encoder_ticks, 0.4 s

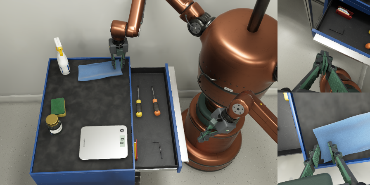R joints 19 118 -20 128 106 -67 -20, 434 -497 122, 3 -3 -100, 80 -60 4, 30. L joints 62 59 -39 144 72 -94 54, 514 115 163, 35 -25 -90, -57 -82 0, 0. Torso joints 304. Camera 1183 295 1369, -45 -38 -81, -67 74 2
2266,3388,1818,3503,3255,1281,1822,30,2751,2722,1601,3683,2865,983,2666,0,304

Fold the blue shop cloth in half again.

2259,3374,1820,3496,3236,1279,1823,21,2753,2721,1600,3681,2866,982,2666,0,303
